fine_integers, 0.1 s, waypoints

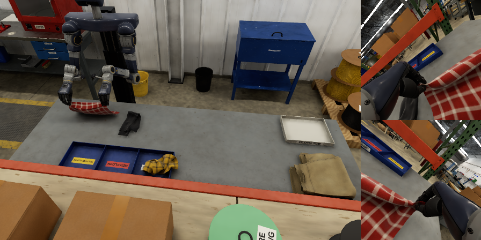R 526 -132 132, 32 0 -95, 95 1 32, 0, tips 16 39 125, 21 52 126, 5 51 126, -13 47 122, -27 49 110. L 513 114 136, 32 1 -95, -95 -1 -32, 0, tips 14 -38 124, 22 -52 126, 2 -49 125, -12 -47 122, -27 -79 110. Base. Camera 1684 790 1183, -71 -9 -70, -11 99 -2
52568,-13236,13223,20406,20552,3355,0,1560,3948,12496,2131,5200,12616,548,5079,12575,-1254,4671,12177,-2719,4885,10954,51296,11416,13558,-20546,20363,-3250,0,1427,-3839,12433,2232,-5205,12622,177,-4916,12488,-1233,-4650,12194,-2711,-7922,10959,0,0,0

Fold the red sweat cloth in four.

55755,-13250,13741,20465,20602,3365,0,2135,8336,9853,1846,2590,11314,486,3778,11889,-1254,4664,12177,-2716,4932,10953,54422,11389,14032,-20585,20385,-3228,0,2090,-7878,10082,1758,-2485,11213,458,-3796,11869,-1233,-4650,12197,-2696,-7909,10959,-7,17,1
